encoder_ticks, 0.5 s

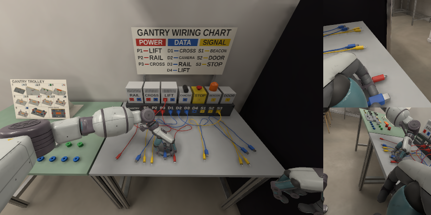R joints 88 114 -85 134 127 -55 -54, 304 -409 146, -23 13 -96, 50 87 0, 12, tips 24 36 133, 26 81 136, 8 54 93. L joints 92 34 -91 94 117 -63 -38, 550 -21 -1, -47 3 -88, 7 100 0, 2, tips 24 -41 132, 27 -73 135, 9 -54 81. Torso joints 479. Base. Head 0 37. Camera 203 0 606, 80 0 -60, 0 -100 0
3053,3346,1082,3567,3490,1420,1430,12,24,36,133,26,81,136,8,54,93,3097,2437,1009,3120,3378,1328,1614,2,24,-41,132,27,-73,135,9,-54,81,479,0,0,2048,2048,2470

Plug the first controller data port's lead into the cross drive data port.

3053,3346,1082,3567,3490,1420,1430,11,24,35,133,26,80,135,8,55,93,3114,2451,1020,3147,3374,1334,1664,0,26,-48,130,28,-65,131,9,-55,78,479,0,0,2048,2046,2470
